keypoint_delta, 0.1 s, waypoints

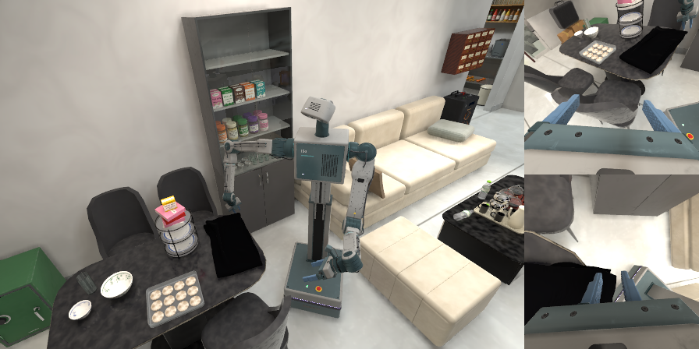R -302 1355 1577, 14 92 36, 84 -30 45, 32. L 141 1063 776, -79 56 23, 45 29 85, 110. Camera 2162, -4 55 83, 100 8 0

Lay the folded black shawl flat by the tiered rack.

R480485490506492524489478539 L500501499499499500500499500
